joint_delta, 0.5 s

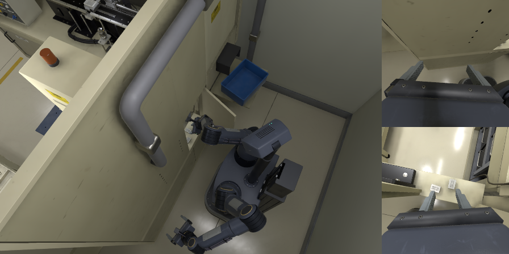R joints -49 66 -63 122 115 36 69, 481 -167 148, 47 9 -88, 29 -96 5, 51. L joints 17 -26 -47 122 21 51 86, 239 453 368, 68 -13 -72, -19 -98 -1, 110. Torso joints 383. Camera 37 432 1919, 24 -32 -92, -88 -46 -7

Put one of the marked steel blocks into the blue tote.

R573594550424632476560500 L499501498501501499498500 T501
